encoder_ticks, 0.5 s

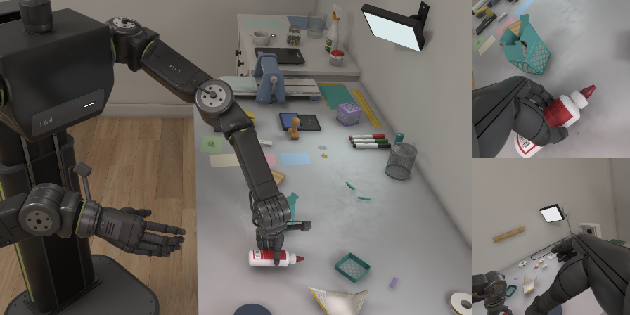R joints 35 48 -33 117 -124 38 -109, 550 -98 1077, 16 87 -46, 98 -9 16, 81, tips 13 -10 103, 18 89 104, 3 89 105, -11 90 102, -24 88 86. L joints 78 11 -125 38 -80 76 -19, 608 221 787, 25 -14 -96, 61 -75 27, 34, tips 14 -16 105, 18 -63 105, 4 -63 105, -10 -62 102, -23 -59 92. Torso joints 742. Camera 1042 -528 1685, -50 65 -57, 76 64 6
2442,2589,1671,3380,635,2485,811,81,13,-10,103,18,89,104,3,89,105,-11,90,102,-24,88,86,2939,2171,626,2476,1134,2917,1835,34,14,-16,105,18,-63,105,4,-63,105,-10,-62,102,-23,-59,92,742

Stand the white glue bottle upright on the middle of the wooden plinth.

2442,2589,1671,3381,634,2485,811,81,13,-10,103,18,89,104,3,89,105,-11,90,102,-24,88,86,2975,2392,804,2599,1302,2907,1481,20,14,-42,97,17,-47,102,4,-53,103,-10,-59,102,-23,-58,91,742
